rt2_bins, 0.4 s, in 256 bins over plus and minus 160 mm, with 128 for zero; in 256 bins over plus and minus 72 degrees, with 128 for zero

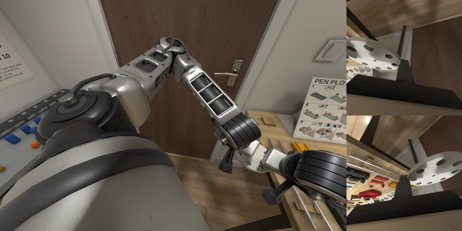R 447 35 904, 54 15 -83, -26 96 0, 0. L 407 169 904, 53 16 -83, -28 96 1, 0. Base. Head 58 42. Camera 84 71 1272, 39 63 -67, 85 -53 0

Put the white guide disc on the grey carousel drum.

0 128 128 128 128 128 128 254 128 128 128 128 128 128 254 126 128 128 128 128
